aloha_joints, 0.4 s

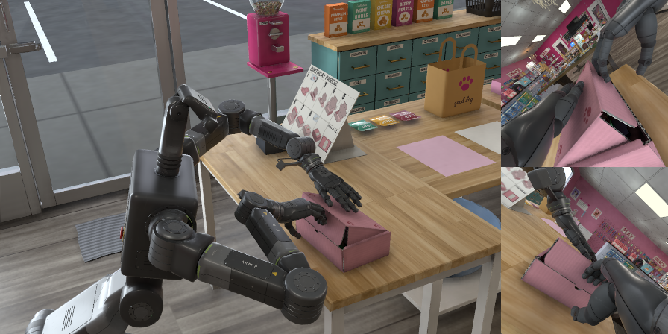R joints 90 32 -77 142 21 -94 78, 458 -17 859, 43 16 -89, 84 29 46, 57, tips 15 11 124, 21 83 125, 4 81 125, -12 83 122, -28 85 109. L joints 116 50 -104 106 110 -29 -19, 553 77 838, 14 -28 -95, -42 85 -31, 27, tips 54 -105 74, 27 -143 96, 4 -150 106, -18 -145 97, -40 -123 85. Torso joints 127. Base. Camera 152 -1347 1738, 10 89 -45, 99 -14 -5
[2.017, 0.869, -1.809, 1.846, 1.928, -0.509, -0.325, 0.28, 0.054, -0.105, 0.074, 0.027, -0.143, 0.096, 0.004, -0.150, 0.106, -0.018, -0.145, 0.097, -0.040, -0.123, 0.085, 1.564, 0.556, -1.349, 2.476, 0.362, -1.646, 1.361, 0.59, 0.015, 0.011, 0.124, 0.021, 0.083, 0.125, 0.004, 0.081, 0.125, -0.012, 0.083, 0.122, -0.028, 0.085, 0.109, 0.127, 0.000, 0.000, 0.000]

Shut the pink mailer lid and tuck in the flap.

[2.016, 0.868, -1.816, 1.854, 1.912, -0.500, -0.314, 0.30, 0.057, -0.103, 0.075, 0.027, -0.144, 0.096, 0.004, -0.153, 0.102, -0.018, -0.145, 0.098, -0.040, -0.123, 0.085, 1.563, 0.554, -1.348, 2.471, 0.370, -1.645, 1.358, 0.60, 0.015, 0.011, 0.124, 0.021, 0.082, 0.125, 0.004, 0.084, 0.125, -0.012, 0.083, 0.122, -0.028, 0.085, 0.109, 0.127, 0.000, 0.000, 0.000]
